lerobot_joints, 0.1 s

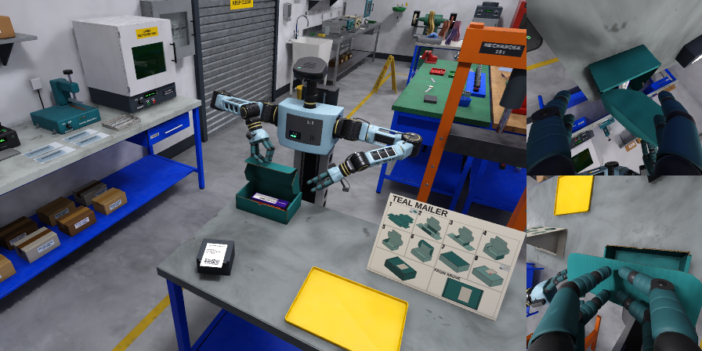R joints 117 42 -96 105 -69 62 -31, 489 -31 253, 27 50 -82, 16 -87 -47, 8, tips 19 -11 131, 19 13 131, -19 8 130, -19 -13 131. L joints 113 95 -118 134 -62 42 13, 400 178 135, 32 -74 -59, 89 2 46, 112, tips 19 67 131, 19 -66 131, -19 -66 131, -19 66 131. Torso joints 625. Base. Camera 1663 538 950, -77 -38 -51, -45 89 2
{"right_j1.pos": 116.6, "right_j2.pos": 42.1, "right_j3.pos": -95.9, "right_j4.pos": 105.4, "right_j5.pos": -69.1, "right_j6.pos": 61.9, "right_j7.pos": -31.5, "right_grip.pos": 7, "right_thumb_x.pos": 18.9, "right_thumb_y.pos": -11.2, "right_thumb_z.pos": 131.2, "right_index_x.pos": 18.6, "right_index_y.pos": 13.2, "right_index_z.pos": 131.1, "right_middle_x.pos": -18.6, "right_middle_y.pos": 8.3, "right_middle_z.pos": 129.7, "right_ring_x.pos": -18.6, "right_ring_y.pos": -13.1, "right_ring_z.pos": 131.1, "left_j1.pos": 112.9, "left_j2.pos": 95.1, "left_j3.pos": -118.0, "left_j4.pos": 134.1, "left_j5.pos": -62.1, "left_j6.pos": 42.0, "left_j7.pos": 12.7, "left_grip.pos": 100, "left_thumb_x.pos": 19.0, "left_thumb_y.pos": 66.6, "left_thumb_z.pos": 131.2, "left_index_x.pos": 18.6, "left_index_y.pos": -66.2, "left_index_z.pos": 131.2, "left_middle_x.pos": -18.6, "left_middle_y.pos": -66.1, "left_middle_z.pos": 130.9, "left_ring_x.pos": -18.6, "left_ring_y.pos": 66.1, "left_ring_z.pos": 131.2, "t1.pos": 625.3, "forward.pos": 0.0, "left.pos": 0.0, "turn_left.pos": 0.0}

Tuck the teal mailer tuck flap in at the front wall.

{"right_j1.pos": 110.3, "right_j2.pos": 35.9, "right_j3.pos": -96.1, "right_j4.pos": 90.9, "right_j5.pos": -64.7, "right_j6.pos": 64.6, "right_j7.pos": -39.5, "right_grip.pos": 0, "right_thumb_x.pos": 18.9, "right_thumb_y.pos": -4.2, "right_thumb_z.pos": 128.2, "right_index_x.pos": 18.6, "right_index_y.pos": 3.2, "right_index_z.pos": 127.1, "right_middle_x.pos": -18.6, "right_middle_y.pos": 0.3, "right_middle_z.pos": 126.7, "right_ring_x.pos": -18.6, "right_ring_y.pos": -3.1, "right_ring_z.pos": 127.0, "left_j1.pos": 111.5, "left_j2.pos": 98.0, "left_j3.pos": -117.8, "left_j4.pos": 137.9, "left_j5.pos": -70.6, "left_j6.pos": 36.7, "left_j7.pos": 12.6, "left_grip.pos": 100, "left_thumb_x.pos": 19.0, "left_thumb_y.pos": 66.5, "left_thumb_z.pos": 131.2, "left_index_x.pos": 18.6, "left_index_y.pos": -66.5, "left_index_z.pos": 130.7, "left_middle_x.pos": -18.6, "left_middle_y.pos": -66.5, "left_middle_z.pos": 130.4, "left_ring_x.pos": -18.6, "left_ring_y.pos": 66.4, "left_ring_z.pos": 130.7, "t1.pos": 625.2, "forward.pos": 0.1, "left.pos": 0.1, "turn_left.pos": 0.0}
